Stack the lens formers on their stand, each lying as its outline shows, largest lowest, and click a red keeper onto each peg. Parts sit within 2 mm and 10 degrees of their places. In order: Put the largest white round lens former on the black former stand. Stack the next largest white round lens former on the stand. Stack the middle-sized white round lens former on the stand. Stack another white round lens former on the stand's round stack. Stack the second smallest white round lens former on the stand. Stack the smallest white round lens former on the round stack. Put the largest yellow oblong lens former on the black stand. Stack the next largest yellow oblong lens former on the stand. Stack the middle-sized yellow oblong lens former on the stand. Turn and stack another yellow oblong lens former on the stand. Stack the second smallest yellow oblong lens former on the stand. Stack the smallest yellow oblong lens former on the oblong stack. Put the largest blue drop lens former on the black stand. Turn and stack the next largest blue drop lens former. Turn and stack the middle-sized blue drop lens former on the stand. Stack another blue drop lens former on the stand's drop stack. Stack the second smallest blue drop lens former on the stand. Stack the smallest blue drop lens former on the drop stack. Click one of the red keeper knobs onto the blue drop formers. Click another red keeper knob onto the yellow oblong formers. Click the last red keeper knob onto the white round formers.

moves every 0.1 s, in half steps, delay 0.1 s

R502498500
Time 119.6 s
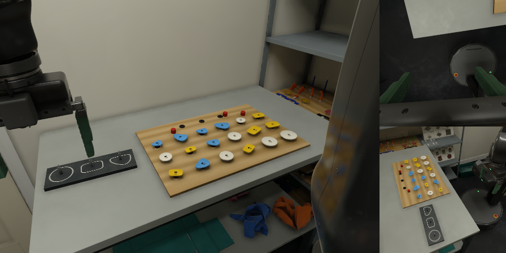C531 R447560319500600500592500539110e525468283

B505498499
R502500500 B517493498
B529487497
B533485496
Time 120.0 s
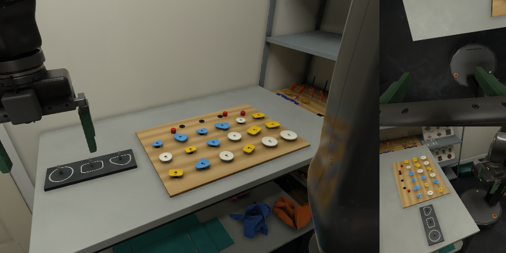C531 R447559324500600501592500539110e525468287

B527487496
B513494498
hold
hold
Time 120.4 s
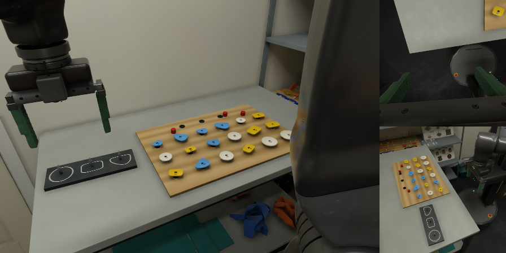C531 R448560337500600500593500538110e526468299

hold
hold
hold
hold
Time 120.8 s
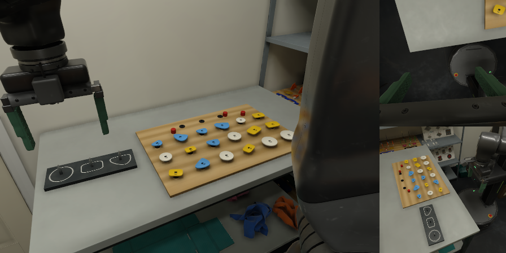C531 R448560336500600500593500538110e526468299

hold
R519504511500498500465
R537512526500494500500
R558518539500490500500
R571522550500488500500
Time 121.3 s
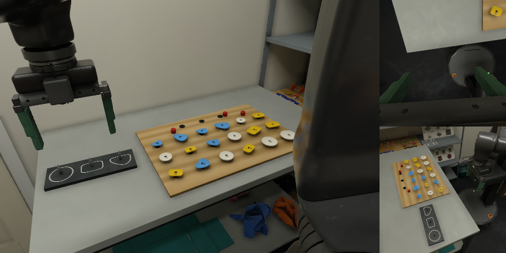C531 R453562339500600500591500541110e529468299

R581524557500486500500
R585526559500482500500
R585528559502480500500
R585528559502480500500
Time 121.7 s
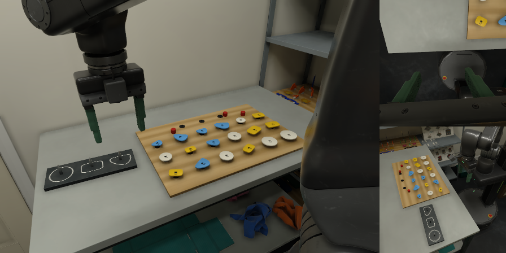C531 R471568352500600499586500552075e536467301

R585526559502478500500
R585526559502476498500
R583528559502476498500
R583528559500476498500
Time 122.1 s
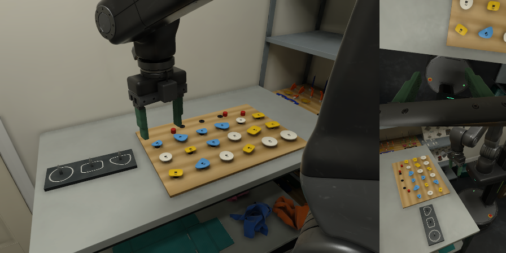C531 R489574364500600500575500566075e538467303

R585528559500474498500
R585528561502472500500
R585528561502472500500
R585528559502474498500
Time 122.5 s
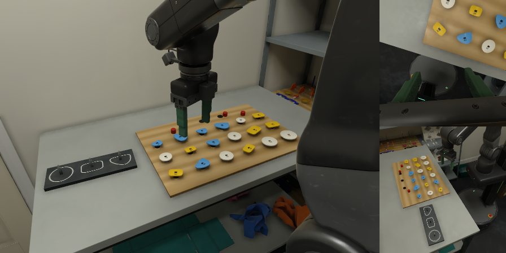C531 R505579376499600500563501578075e539467308

R583528559502474498500
R583528559502472498500
R583528561500472498500
R583528561500472498500
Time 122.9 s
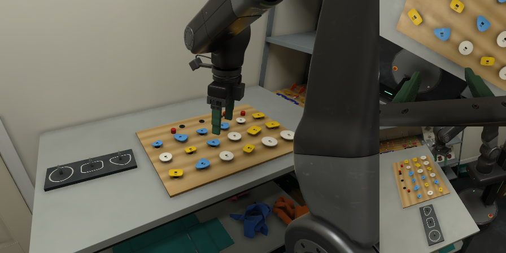C531 R524586388500600500545500589075e539469318

R585528561502474498500
R585526559502474500500
R583528559502476500500
R583528559502476498500
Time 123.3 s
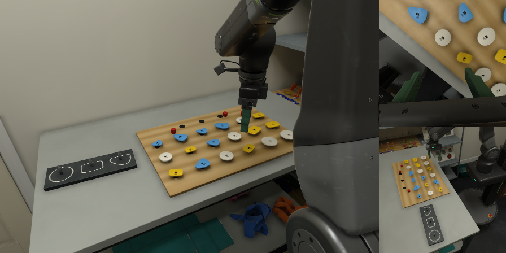C531 R543592401499600500526501596075e542473331

R583528559502476498500
R583530559500478498500
R583532559500480498500
R581532559502482498500
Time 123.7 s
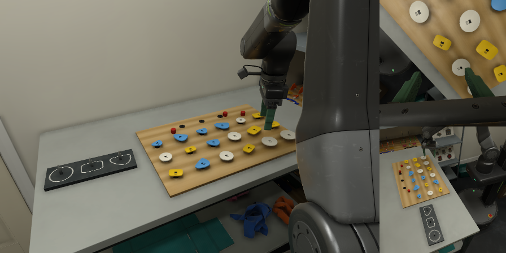C531 R563600416500600499507501600075e550481349

R579534557502484500500
R577538554502486500500
R571542548502490498500
R562544542500494498500
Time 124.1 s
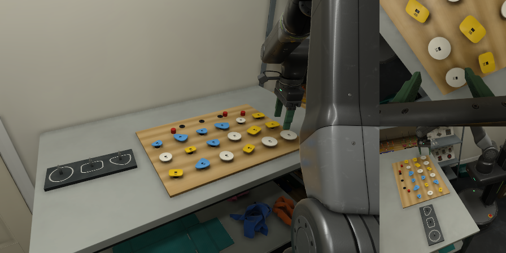C531 R581608428499600500495500600075e559491362

R542538528
R523530515
R510514505
hold
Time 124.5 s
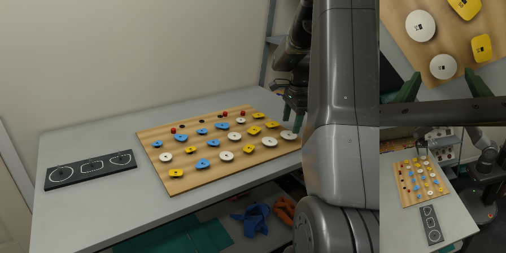C531 R589616434500600499493501600075e563497368

hold
hold
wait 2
R498496498
R496496496
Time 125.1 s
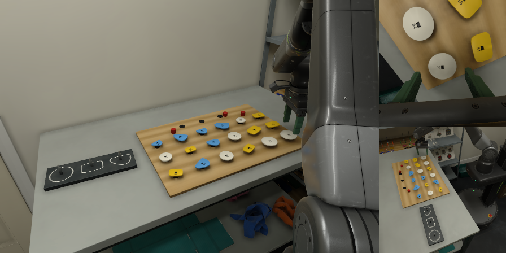C531 R590616434500600500493500600075e563498368

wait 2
R500498498
hold
R502506498
R504520496502498500500
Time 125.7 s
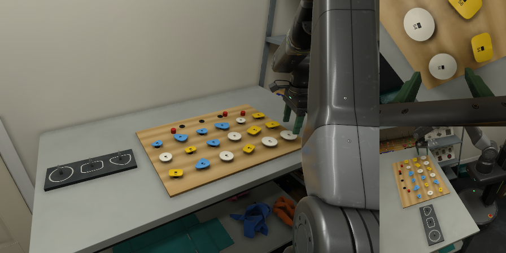C531 R590616434500600500493500600075e563498369

R504530496
R502530496
R500524498
R498514498
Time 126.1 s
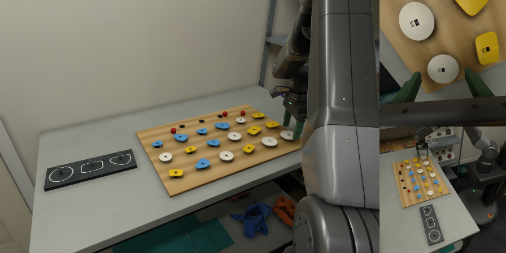C531 R590623434500600500493500600075e564501371

R498506498
hold
hold
R500498498500500500478
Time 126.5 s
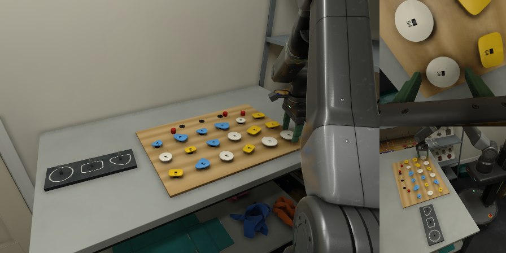C531 R590624434500600500493500600075e564501372

hold
hold
hold
hold
hold
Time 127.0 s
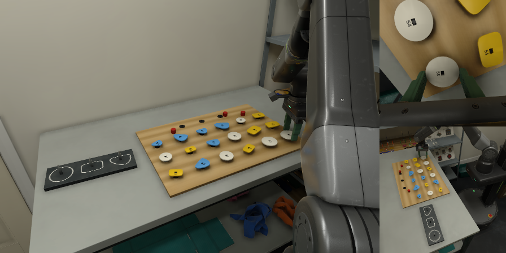C531 R590624434500600500493500600057e564501372

hold
R498488496
R498476496
R494460496
R490452495
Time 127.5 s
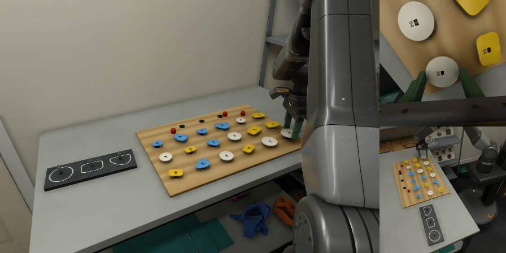C531 R590621433500600500493500600057e564500371

R480464493
R474482493
R482494495
R494496498
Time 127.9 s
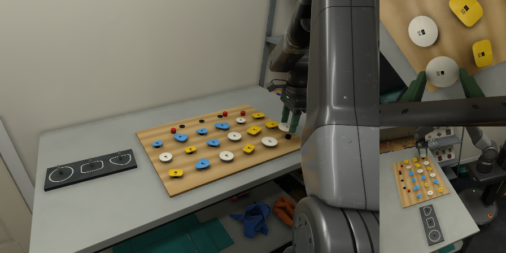C531 R586615433500600500493500600057e561496367

hold
hold
R480492493
R459484488
R433482480500498500500
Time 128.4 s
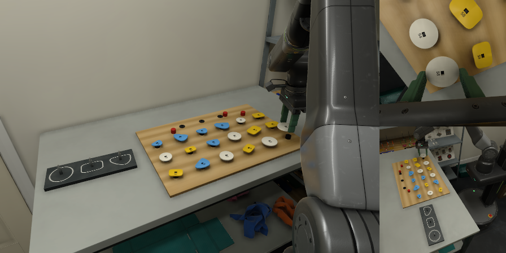C531 R583614432500600500493499600057e558494365

R415488475500496500500
R403492475500496500500
R399496472500496500500
R399498472500496500500
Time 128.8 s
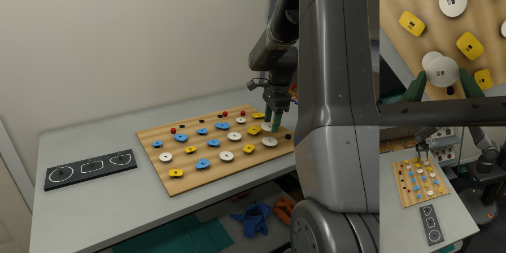C531 R567612428500600501490499600057e551490361

R399498472500496502500
R399498472500494502500
R399500472500494500500
R397500472500494500500
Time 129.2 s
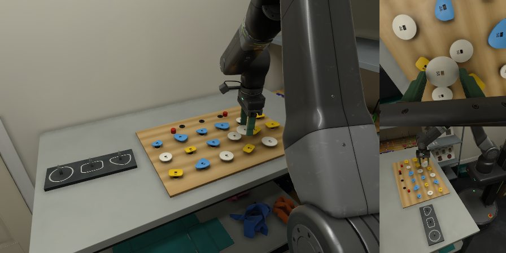C531 R544611423500600501487499599057e540487357

R397498472500494502500
R399498472500494502500
R399498474500494500500
R399498474500494500500
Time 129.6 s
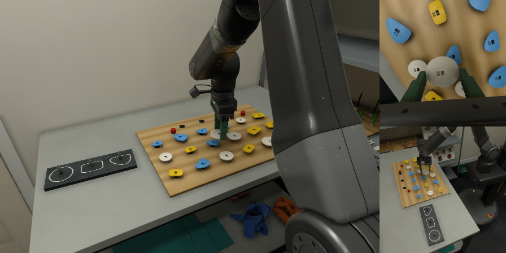C531 R519612416500600501482500598057e525487351

R399498472500494502500
R399498472500492502500
R401498472500492502500
R401500472498494502500
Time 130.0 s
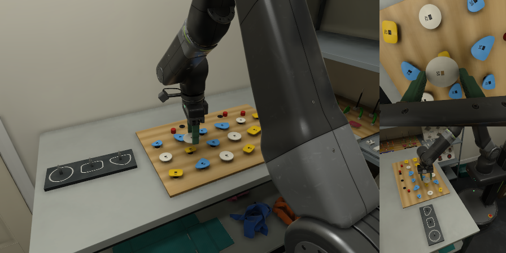C531 R496611411500600501476499597057e515488347

R399500472498494500500
R399498474500494500500
R401498474500494502500
R401500472500494502500
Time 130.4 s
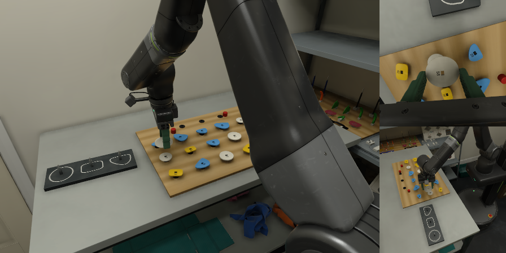C531 R473611406501600500472500596057e504491344

R401498472500494502500
R401498474500494502500
R401498474500494500500
R399500472500494500500
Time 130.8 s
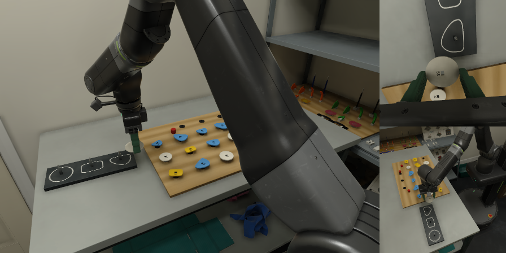C531 R454611401500600500468500595057e496495342

R399498472
R401498474500496502500
R403498475500496502500
R403498475500496502500
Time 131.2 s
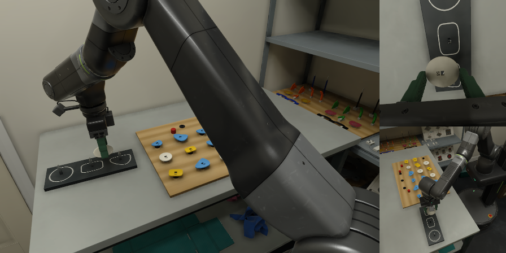C531 R428612395500600500464500593057e481505338

R403500475
R407504475
R419508477
R443512485
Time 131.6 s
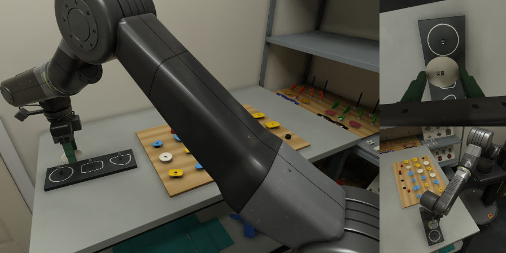C531 R407612389500600500463500593057e470516336

R467514490
R486508495
hold
R502498498500498500500
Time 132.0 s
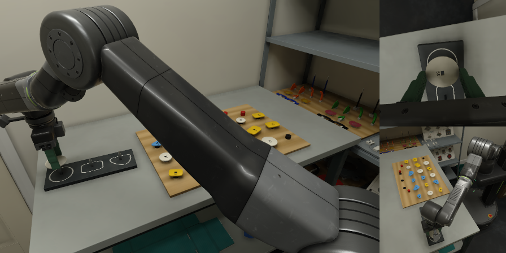C531 R400615388500600500463500593057e467520335

hold
hold
R502498500
hold
R504502500
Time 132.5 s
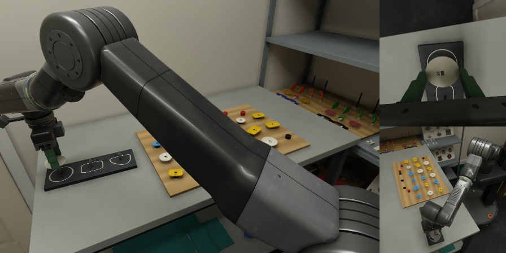C531 R400615388500600500462500593057e467520335

R508510498
R508516498500498500500
R504516500
R502520500
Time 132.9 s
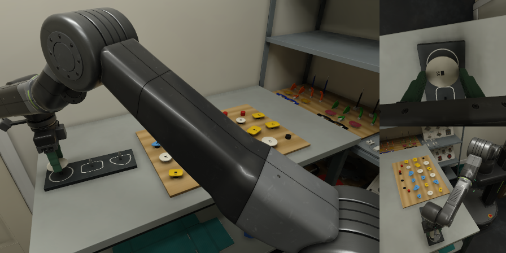C531 R400618388500600500462500592057e467521335

R502522498
R502524498
R502526498
R502524500
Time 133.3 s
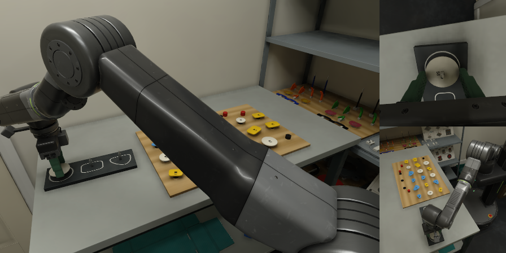C531 R400624388500600500462500592057e465524336

R502514500
R502504500502500502514
R502500498502500502513
R502498498500500500500
